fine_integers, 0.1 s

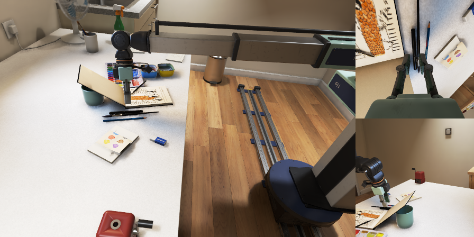R 1054 86 60, -10 31 -94, -29 90 33, 22. Camera 844 788 564, -1 -77 -63, -99 -7 9
105351,8649,6001,4803,-30097,-5075,2237

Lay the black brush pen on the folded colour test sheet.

105277,8857,5198,4787,-30099,-5062,2237
